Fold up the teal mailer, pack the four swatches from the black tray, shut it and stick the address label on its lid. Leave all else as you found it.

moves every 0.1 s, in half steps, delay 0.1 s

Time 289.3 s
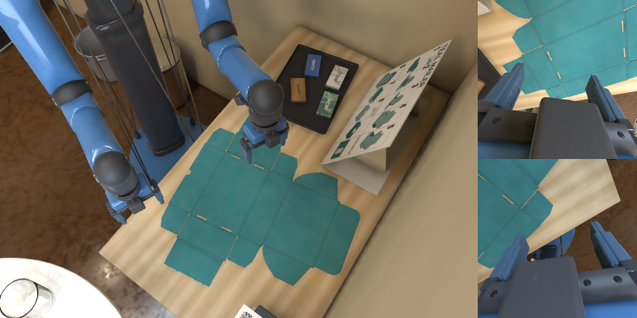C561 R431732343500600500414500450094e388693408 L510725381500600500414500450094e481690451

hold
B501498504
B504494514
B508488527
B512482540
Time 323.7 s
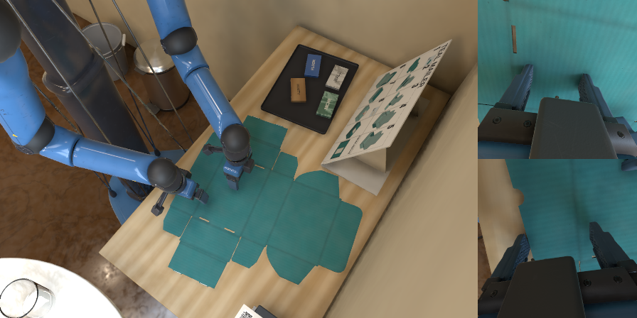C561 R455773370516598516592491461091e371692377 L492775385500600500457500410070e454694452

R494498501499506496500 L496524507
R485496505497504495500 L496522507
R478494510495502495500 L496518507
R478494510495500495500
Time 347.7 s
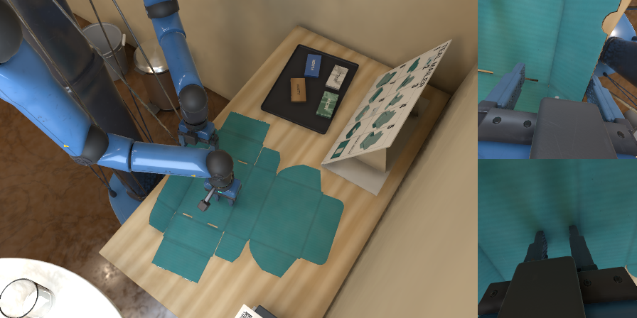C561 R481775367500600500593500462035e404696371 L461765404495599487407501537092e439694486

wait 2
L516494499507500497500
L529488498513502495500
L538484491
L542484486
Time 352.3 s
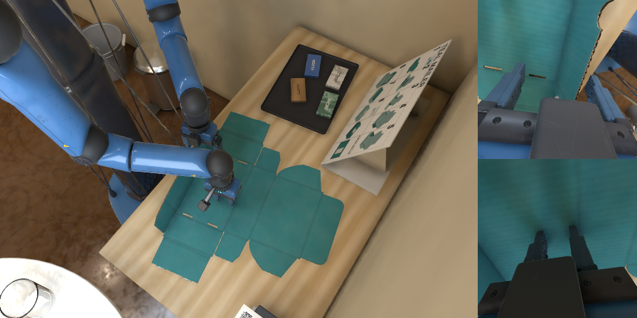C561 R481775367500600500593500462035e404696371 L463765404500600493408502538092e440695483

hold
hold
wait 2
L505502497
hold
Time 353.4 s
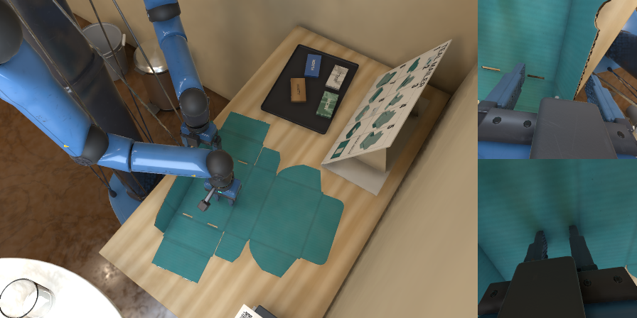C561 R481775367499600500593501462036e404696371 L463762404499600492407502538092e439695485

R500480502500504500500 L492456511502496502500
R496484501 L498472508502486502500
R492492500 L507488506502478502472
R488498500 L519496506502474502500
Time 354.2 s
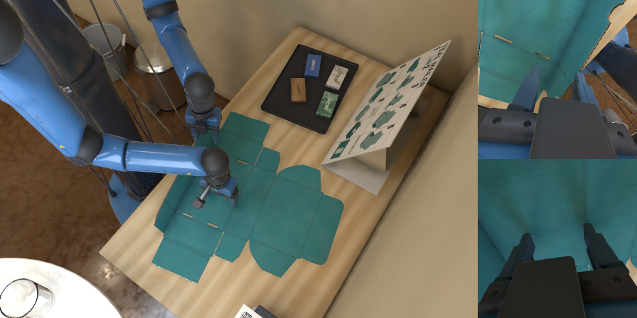C561 R477771367499600500592501461075e399696372 L470753408497600493400497509050e436695484

R483498503 L564500517502466500500
R483500503 L562498515502466500500
R485502503 L561498512502466502500
R487502503 L556500507502464502500
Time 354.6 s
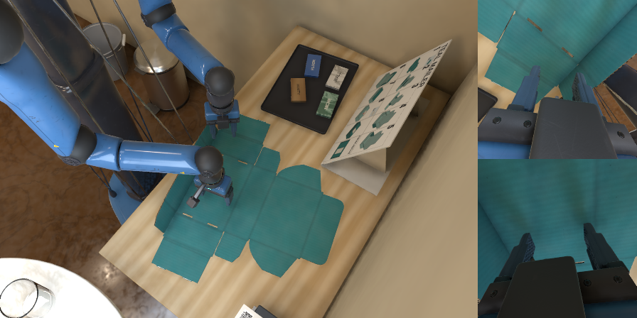C561 R473771368499600500592501461075e395696372 L484752412497600493402496483050e437695478

R487502503 L548502504502464502500
R487504505 L546504497502464502500
R487506505 L546504493502464502500
R489506502 L549506492502464502500
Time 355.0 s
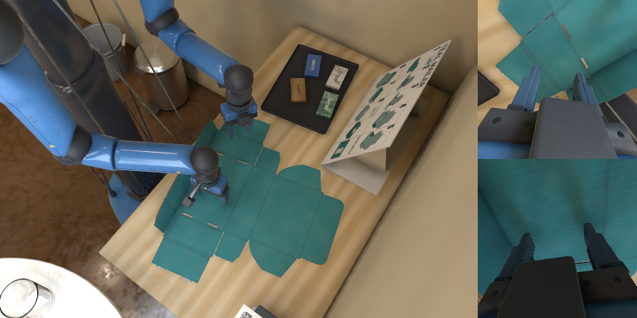C561 R470772369499600500592501461075e393696372 L495753412496600493410493457050e441696472

R494504501 L549508490502464502500
R496502501 L547514487502466502500
L544518484500466502500
L540518484500468502500
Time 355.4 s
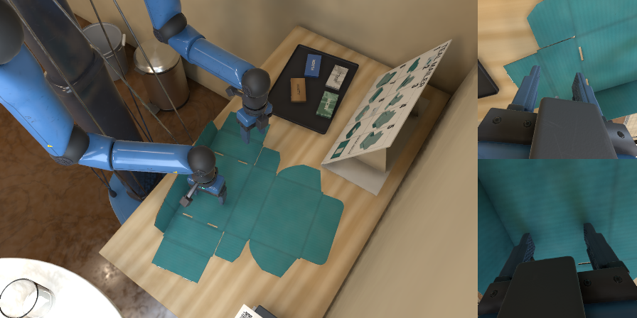C561 R469773369499600500592501461075e392696372 L505756410496600493425492434050e448696465

R500500500 L535518487500470502500
L531520488500470502500
L527522489502470502500
L520522492502474500500
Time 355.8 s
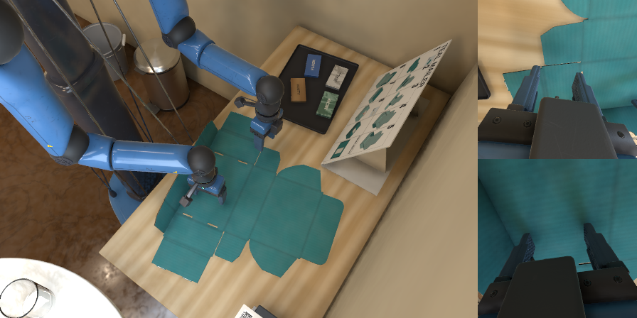C561 R469773369499600500592501461075e392696372 L513760407495600492443490418050e454695461

L514522493500476500500
L507524495500480502500
L503526496500484502500
L500536498
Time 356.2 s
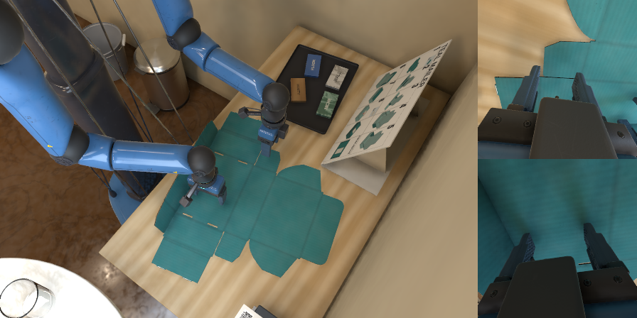C561 R469773369499600500592501461075e392696372 L516766405495600491458490410050e457695459

L498544498
L498528498
L500508500
hold
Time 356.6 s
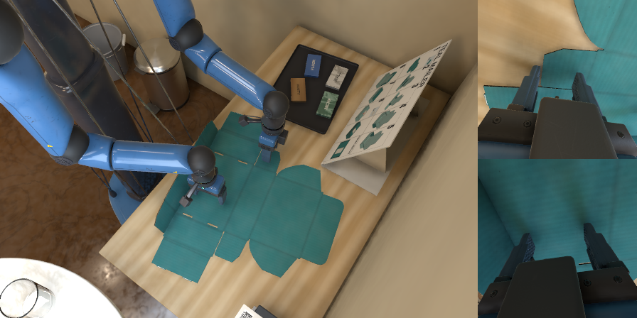C561 R469773369499600500592501461075e392696372 L516772405496600491460490409050e457695458

hold
hold
hold
L498498500500498500500
hold
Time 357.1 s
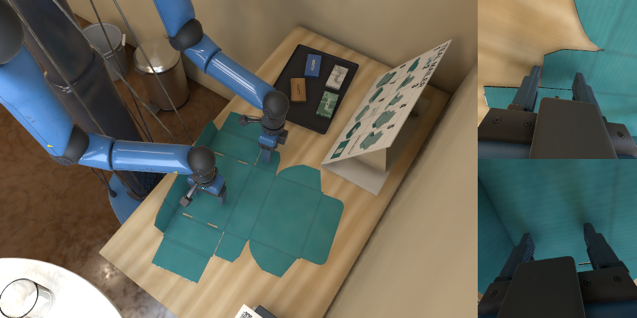C561 R469773369499600500592501461075e392696372 L516772405496600491461490408050e457695458

hold
hold
R500502500
R500508500
R500512500
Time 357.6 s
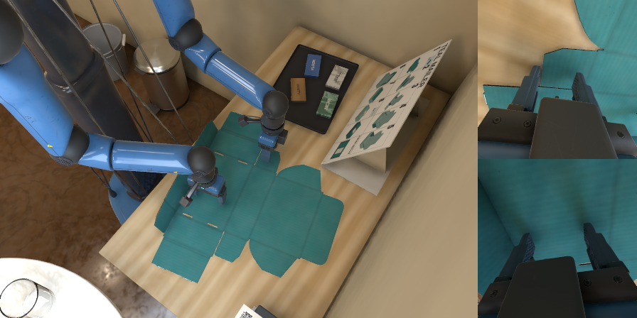C561 R469773369499600500592501461075e392696372 L515772405496600491461490408050e457695459

R500514500
R500514500
R500514500
R498518502 L500500500
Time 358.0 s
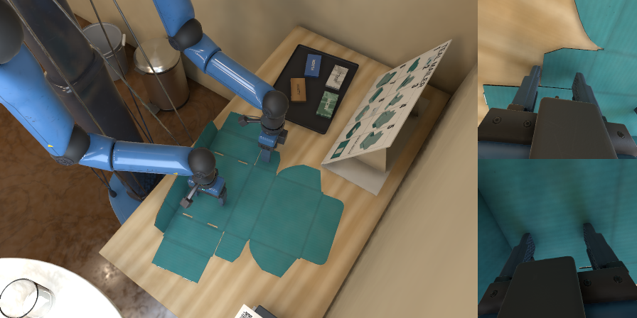C561 R469775369500600500592500461075e392696372 L515772405496600491461490408050e457695458

R498520502
R498522502
R498524502
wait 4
L504510499
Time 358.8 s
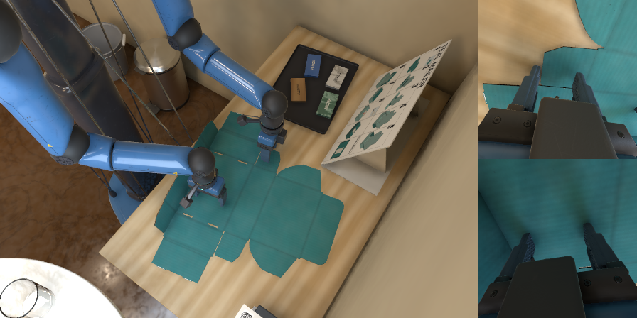C561 R469775369500600500592500461075e393696372 L515772405496600491461490408050e457695459

L504516499
L504514499
L503512496
hold
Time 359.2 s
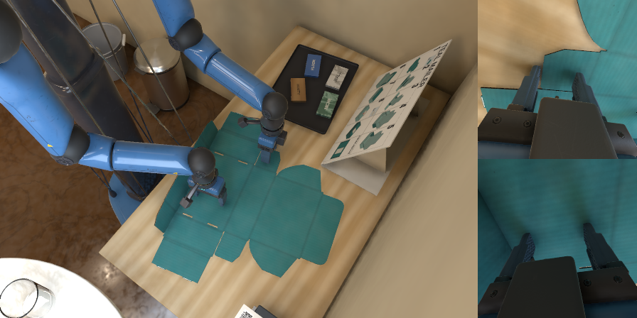C561 R469775369500600500592500461075e393696372 L515775405496600491461490408050e458695458

L501506494
L500506492
L498508491
R500522502 L498508491
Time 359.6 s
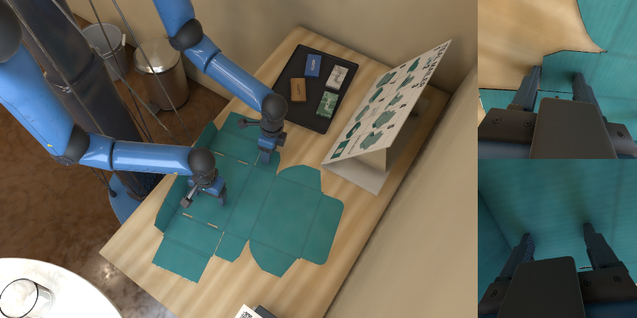C561 R469775369500600500592500461075e393696372 L515775404496600492461491408051e458694457

L498510491
R500524502
L498510491
L498508491
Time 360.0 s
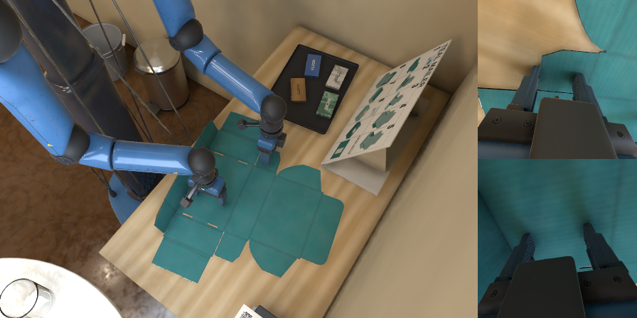C561 R469775369500600500592500461075e393696372 L515775404497600493461492408051e458694457

L498504491
L500500492
L500496492
L498490491
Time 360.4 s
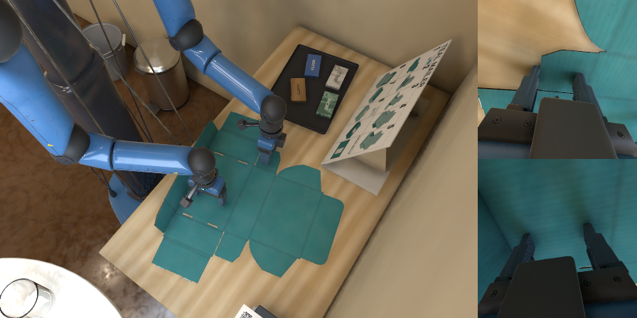C561 R469775369500600500592500461075e393696372 L515775404497600493461492408051e458695457

L498488491
L498488489
L498488489
L498486487
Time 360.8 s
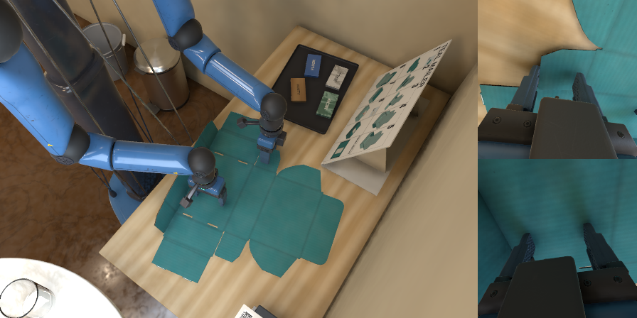C561 R469775369500600500592500461075e393696372 L515772404497600492461492408051e457695458

L497486487
L497484485
L495484485
L495486485
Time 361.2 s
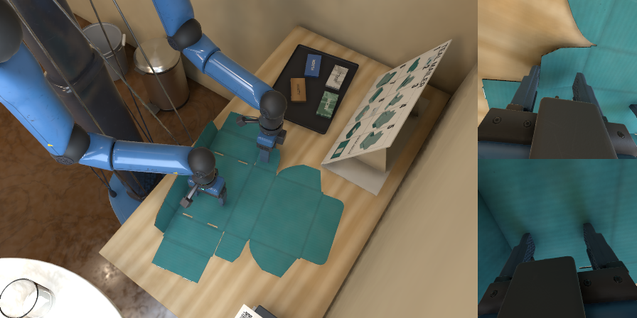C561 R469775369500600500592500461075e393696372 L514768403497600492461492408051e457695458

L495488485
L497494487
hold
hold
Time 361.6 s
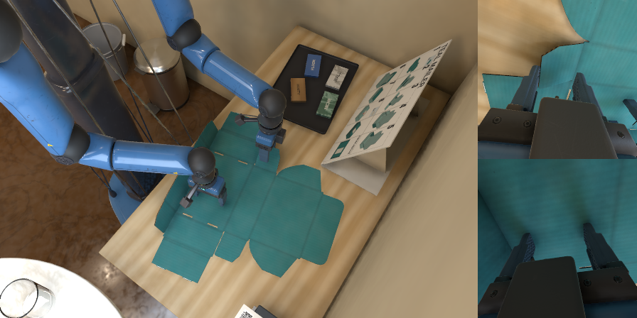C561 R469775369500600500592500461075e393696372 L514765402497600492461492408051e457695458

L495494485
L492484478
L491484476
L489486473
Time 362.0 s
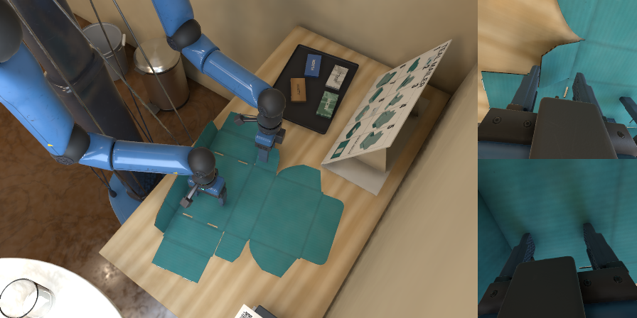C561 R469775369500600500592500461075e393696372 L513762400497600492461492408051e457695457

L489488471
L489490471
L488492469
L488496469
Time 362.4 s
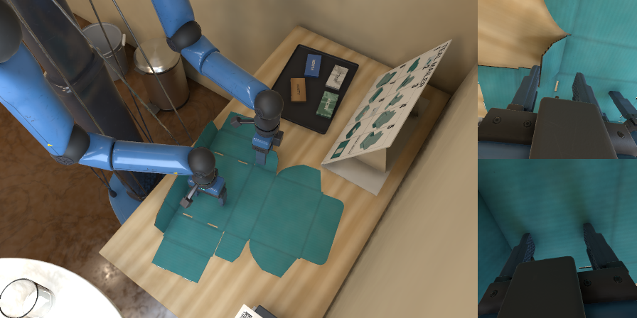C561 R469775369500600500592500461075e393696372 L511758394497600492461491408050e457694455

L488500469
L488502469
L488506469
L489508471
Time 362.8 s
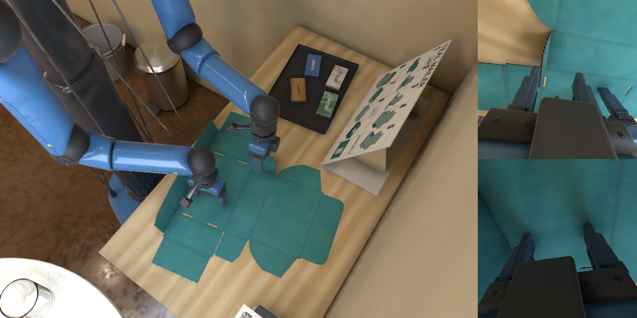C561 R469775369500600500592500461075e393696372 L508756388497600492461491408050e458694453

L489510473
L489514473
L489518475
L490522478
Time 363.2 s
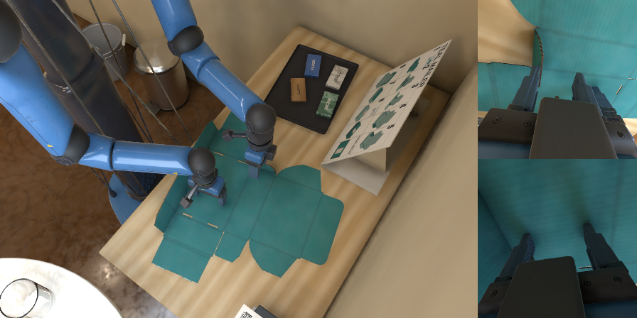C561 R469775369500600500592500461075e393696372 L505757382496600491461491408049e459693449

L492528480
L493532484
L497532493
L504520493
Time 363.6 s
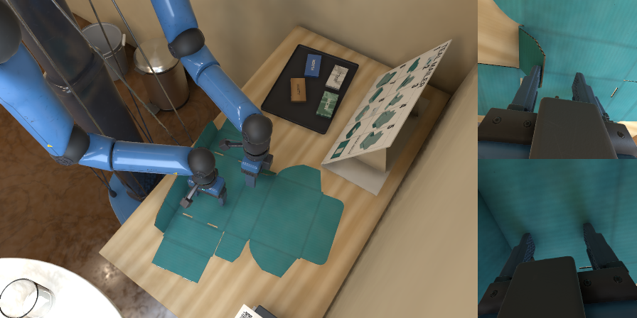C561 R469775369500600500592500461075e393696372 L503762378496600491461491408050e460692447

L503512496
hold
hold
hold
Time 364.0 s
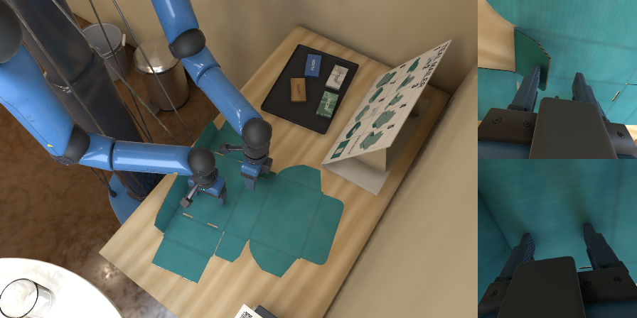C561 R469775369500600500592500461075e393696372 L503764377496600491461490408050e460692447

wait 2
L507504497
hold
L505504497
hold
